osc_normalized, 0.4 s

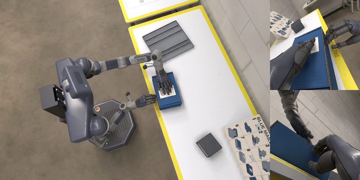R 473 -67 848, 95 -9 -29, 29 -3 96, 24, tips 15 27 125, 21 67 126, 4 66 125, -13 67 122, -28 68 109. L 545 11 860, -15 -15 -98, -17 98 -13, 29, tips 56 -104 74, 26 -140 101, 4 -155 100, -18 -147 95, -40 -123 85. Base. Camera 351 -514 2353, 0 34 -94, 95 -30 -10

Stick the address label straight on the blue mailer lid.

[0.000, 0.000, 0.000, 0.000, 0.000, 0.000, 0.49, 0.000, 0.000, 0.000, 0.000, 0.000, 0.000, 0.000, 0.000, 0.000, 0.000, 0.000, 0.000, 0.000, 0.000, 0.000, -0.187, 0.038, 0.029, 0.010, -0.001, -0.020, 0.43, 0.000, 0.000, 0.000, 0.000, 0.000, 0.000, 0.002, 0.005, 0.007, 0.002, 0.006, 0.010, 0.000, 0.000, 0.000, 0.000, 0.000, 0.000]
